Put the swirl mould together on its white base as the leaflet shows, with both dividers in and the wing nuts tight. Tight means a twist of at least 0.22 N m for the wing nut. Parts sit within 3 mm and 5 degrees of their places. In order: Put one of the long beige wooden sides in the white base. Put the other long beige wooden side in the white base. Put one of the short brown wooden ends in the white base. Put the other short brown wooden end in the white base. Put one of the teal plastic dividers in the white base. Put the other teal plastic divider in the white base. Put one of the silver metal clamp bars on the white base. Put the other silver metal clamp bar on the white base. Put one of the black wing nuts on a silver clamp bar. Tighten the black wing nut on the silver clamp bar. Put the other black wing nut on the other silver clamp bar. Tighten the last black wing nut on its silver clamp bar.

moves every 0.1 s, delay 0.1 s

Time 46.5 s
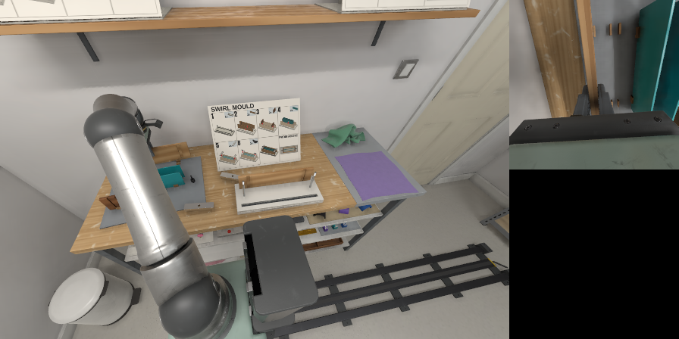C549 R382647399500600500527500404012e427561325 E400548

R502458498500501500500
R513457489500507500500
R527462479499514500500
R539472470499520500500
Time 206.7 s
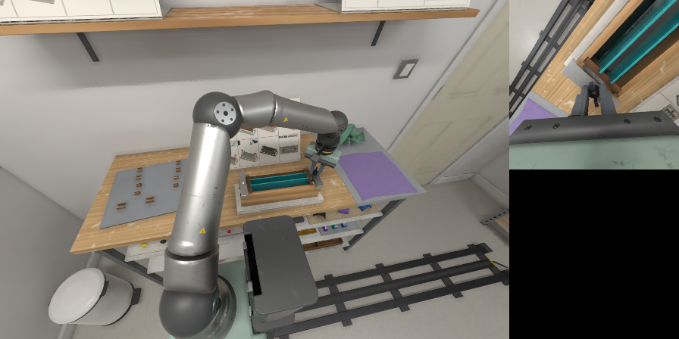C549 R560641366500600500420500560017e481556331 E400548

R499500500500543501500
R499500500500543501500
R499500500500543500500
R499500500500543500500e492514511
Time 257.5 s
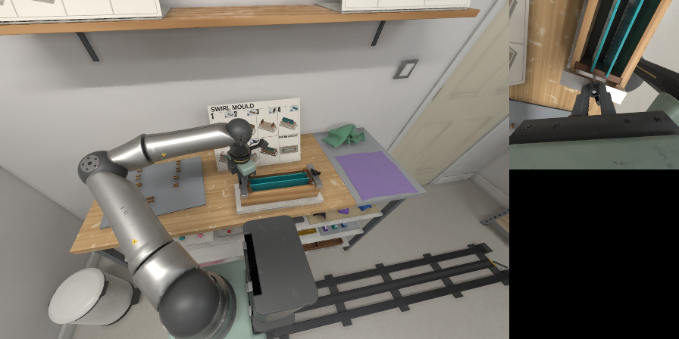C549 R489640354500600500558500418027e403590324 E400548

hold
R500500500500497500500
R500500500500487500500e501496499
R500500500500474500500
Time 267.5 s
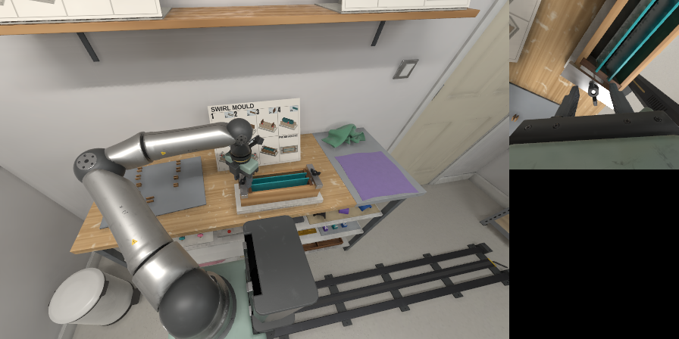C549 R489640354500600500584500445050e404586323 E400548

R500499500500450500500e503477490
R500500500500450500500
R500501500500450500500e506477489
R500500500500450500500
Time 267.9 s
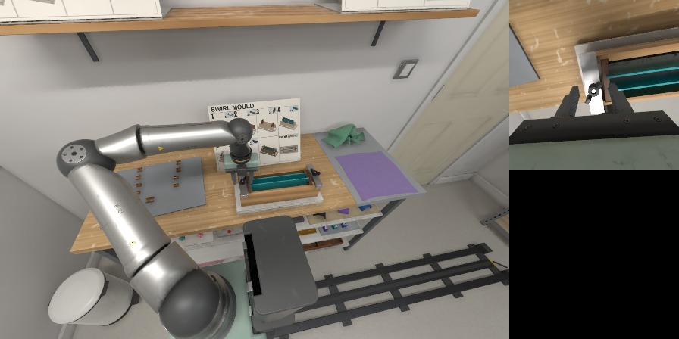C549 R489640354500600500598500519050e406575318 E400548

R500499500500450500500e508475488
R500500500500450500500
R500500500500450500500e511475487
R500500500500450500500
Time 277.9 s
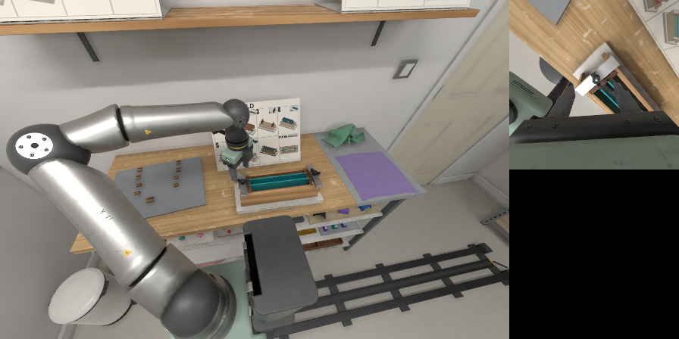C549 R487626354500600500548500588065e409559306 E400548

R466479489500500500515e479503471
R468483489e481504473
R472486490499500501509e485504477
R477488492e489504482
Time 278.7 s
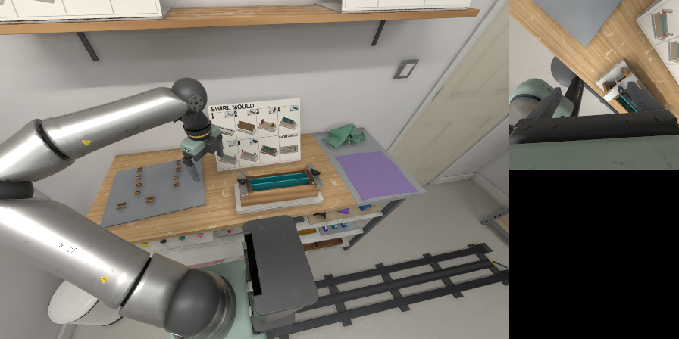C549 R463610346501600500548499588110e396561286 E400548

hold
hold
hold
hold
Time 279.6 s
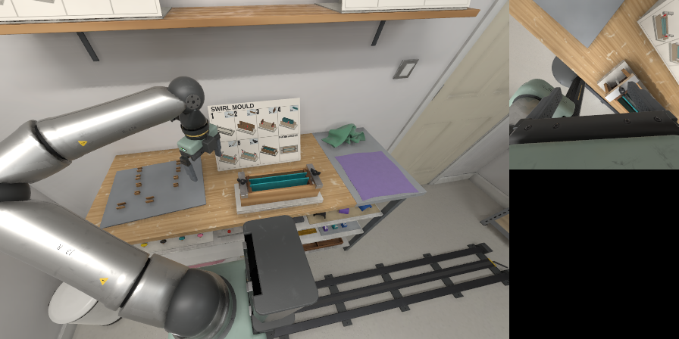C549 R462610346500600500548500588110e395561285 E400548

done
